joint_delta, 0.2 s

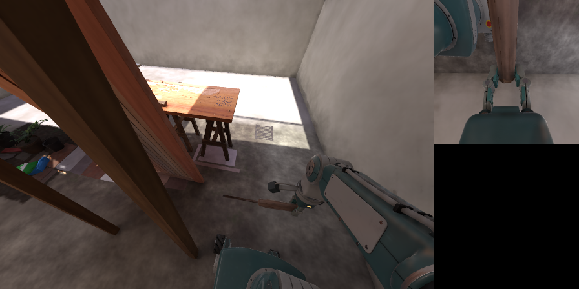R joints 5 -21 142 0 59 -100, 252 -21 230, 0 -1 -100, 100 9 -1, 23. Base. Head 14 46. Camera 19 175 704, 68 17 -72, 25 -97 0

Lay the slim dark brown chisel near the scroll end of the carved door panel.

R501500500502501498477 B565500500
